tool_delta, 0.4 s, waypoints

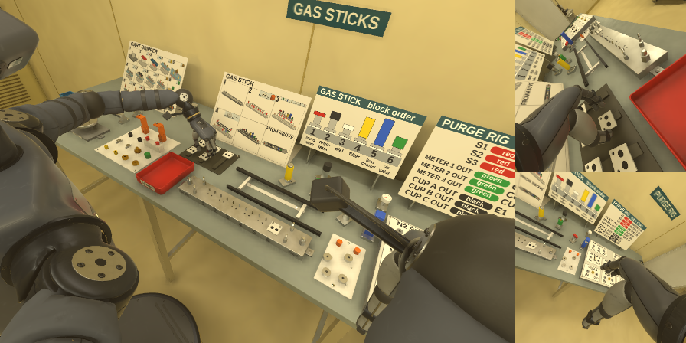R 192 312 139, 0 100 0, 71 0 70, 96, tips 15 -12 123, 21 106 124, 4 106 125, -13 107 122, -28 104 102. L -171 635 821, 1 100 -1, -82 1 57, 46, tips 15 -16 124, 24 -77 126, 6 -77 126, -10 -40 66, -21 -39 59. Base. Camera 1520, 5 66 75, 100 -8 0

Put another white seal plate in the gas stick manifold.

R499500500 L500501522499499499499t500500500i500501500m500500500r500499499l500500500 B500500500
